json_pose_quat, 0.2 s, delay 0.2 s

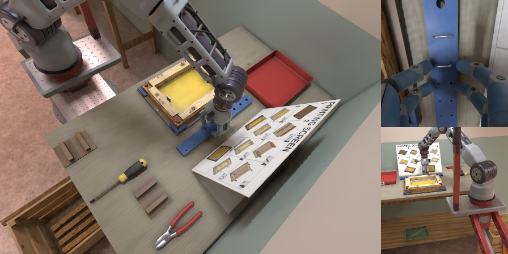R 889 308 856, 0 0 -100, 100 -2 0, 33, tips 18 -25 147, 18 25 147, -18 24 147, -18 -24 146. Base. Camera 1036 -15 1505, -27 35 -90, 65 75 10
{"arm": {"position": [0.889, 0.308, 0.856], "rotation": [0.002, -0.714, -0.700, 0.000], "gripper": 0.033, "thumb": [0.018, -0.025, 0.147], "index": [0.018, 0.025, 0.147], "middle": [-0.018, 0.024, 0.147], "ring": [-0.018, -0.024, 0.146]}, "base": [0.000, 0.000, 0.000]}

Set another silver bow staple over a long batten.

{"arm": {"position": [0.889, 0.308, 0.853], "rotation": [0.002, -0.713, -0.701, -0.001], "gripper": 0.028, "thumb": [0.018, -0.021, 0.147], "index": [0.018, 0.022, 0.147], "middle": [-0.018, 0.021, 0.147], "ring": [-0.018, -0.021, 0.146]}}
